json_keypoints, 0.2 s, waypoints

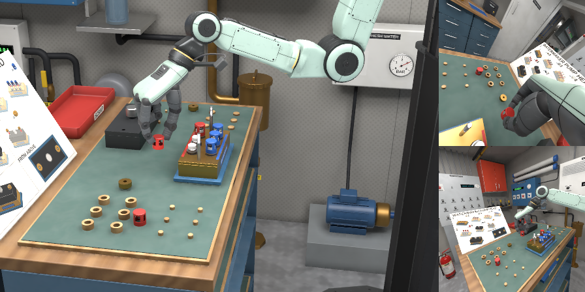R 626 103 116, 3 1 -100, 91 42 3, 10, tips 19 36 148, 21 76 150, 8 54 76, -13 51 67. Base. Camera 672 1443 720, -12 -90 -43, -99 13 1
{"arm": {"points": [622.9, 101.3, 235.5, 612.9, 96.3, 115.1, 639.8, 108.7, 116.0], "thumb": [19.4, 36.4, 148.5], "index": [20.7, 76.1, 150.1], "middle": [8.3, 54.1, 75.8], "ring": [-13.4, 51.2, 67.4]}, "base": [0.0, 0.0, 0.000]}

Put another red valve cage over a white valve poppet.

{"arm": {"points": [581.7, 76.4, 241.4, 574.4, 72.9, 121.3, 592.5, 81.3, 121.6], "thumb": [20.5, 45.9, 146.2], "index": [21.7, 66.9, 147.8], "middle": [8.2, 52.9, 76.8], "ring": [-13.3, 51.3, 67.3]}, "base": [0.0, 0.0, 0.001]}
